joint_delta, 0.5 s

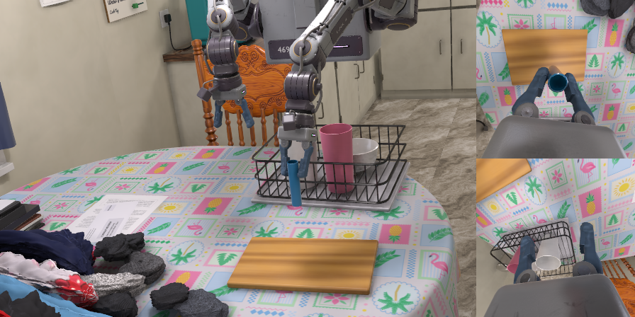R joints 144 -6 18 108 8 -36 14, 384 -119 270, 0 0 -100, 0 -100 0, 72. L joints 118 -6 24 75 21 -18 -7, 540 87 219, 39 -6 -92, -15 -99 0, 22. Torso joints 627. Base. Camera 1642 534 718, -83 -43 -36, -41 90 -14

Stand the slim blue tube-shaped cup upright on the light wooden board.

R499500500499500499500500 L287477441313455535471478 B500500500
